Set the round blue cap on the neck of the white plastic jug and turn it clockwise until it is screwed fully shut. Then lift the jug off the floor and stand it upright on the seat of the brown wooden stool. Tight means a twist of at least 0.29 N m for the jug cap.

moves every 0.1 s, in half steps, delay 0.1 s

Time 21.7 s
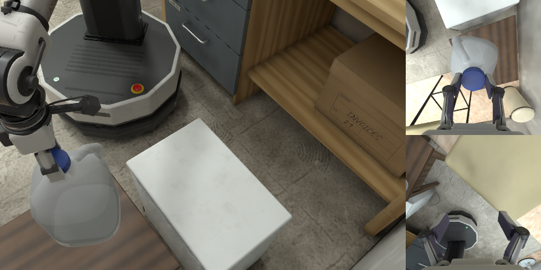C556 R336640362500600500401500513096e345556435 L441644333500600500532500405048e458579410

hold
hold
L502500505500500500529
hold
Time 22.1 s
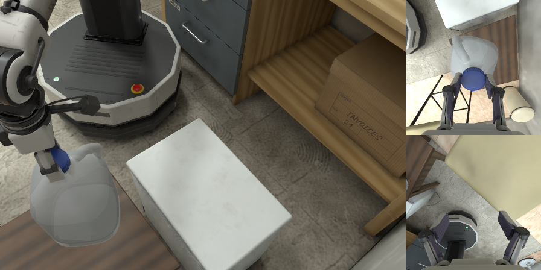C556 R336640362500600500401500513096e345557435 L441644333500600500532500405048e458579410

hold
hold
L501500503
hold
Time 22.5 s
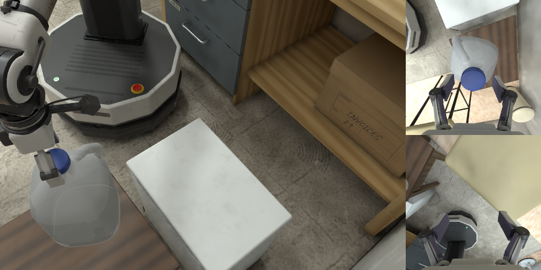C556 R336640362500600500401500513096e345557435 L441644333501600500532500405077e458579410

L502486505499500502505
L502466510497500501500
L505442521497500501511
L508428536
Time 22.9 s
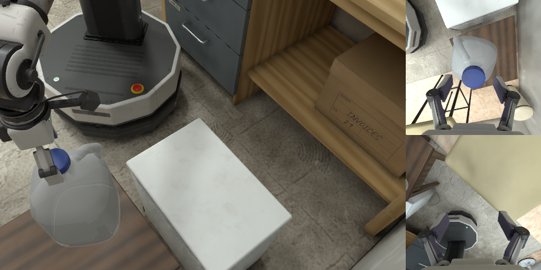C556 R336640362500600500401500513096e345557435 L441640333500600499532499405085e458577411

L512422550502500501505
L514424559503500499500
L513436557
L510450549
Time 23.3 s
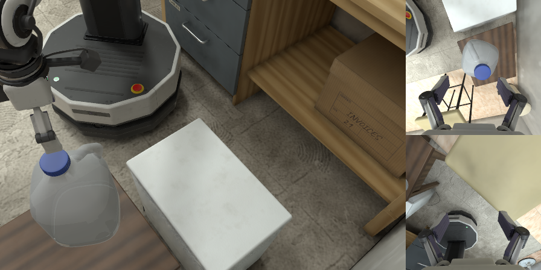C556 R336640362500600500401500513096e345557435 L443626343500600499532499405094e459560419

L506468531
L503486515
L502496505
hold
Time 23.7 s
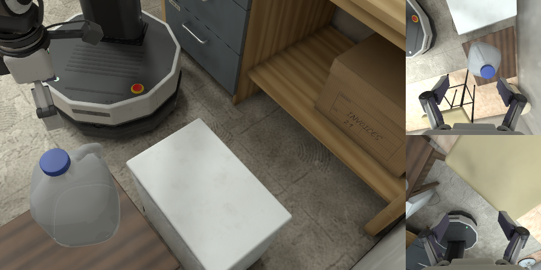C556 R336640362500600500401500513096e345557435 L444621348500600499532499405094e459552425

hold
hold
hold
L503500504
hold
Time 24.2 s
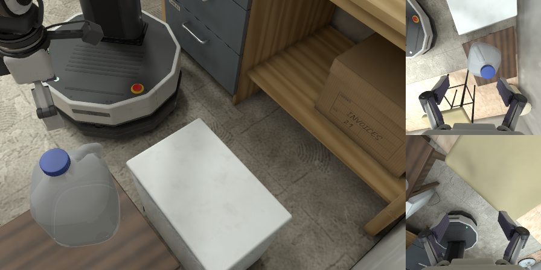C556 R336640362500600500401500513096e345557435 L444621348500600500532500405094e459552424

L503498504
hold
hold
hold
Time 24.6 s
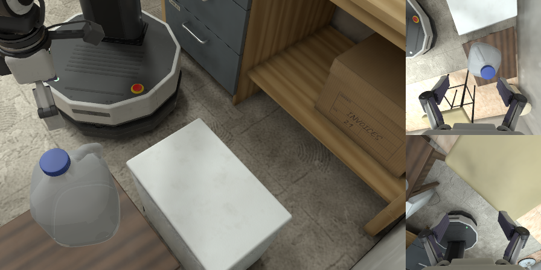C556 R336640362500600500401500513096e345557435 L445621348500600500532500405094e459551425

hold
hold
hold
hold
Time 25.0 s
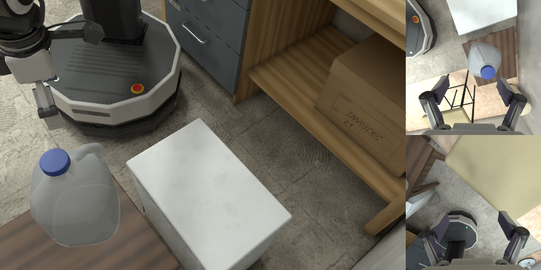C556 R336640362500600500401500513096e345557435 L445621348500600500532500405094e459551425

hold
hold
hold
hold
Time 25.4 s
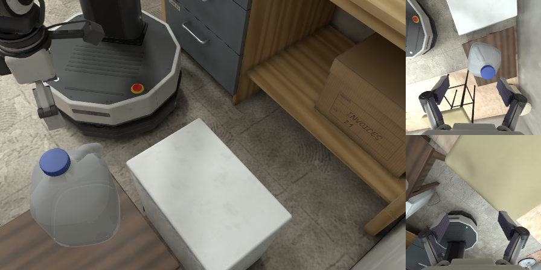C556 R336640362500600500401500513096e345557435 L445621348500600500532500405094e459551425

done
